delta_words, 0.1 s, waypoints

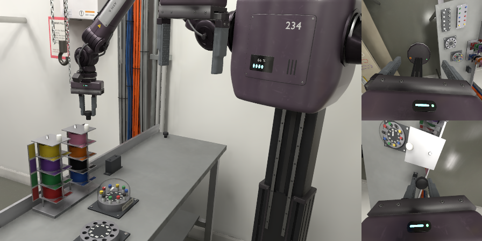R -332 331 1140, 0 100 0, -100 0 3, 30. L 18 61 557, 0 100 0, -76 0 65, 110. Base. Camera 1424, 2 29 96, 100 -6 0

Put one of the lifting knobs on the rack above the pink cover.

R left 10 up 8 near 21 ccw 23 close 29 L right 0 tipaway 0 B500500500
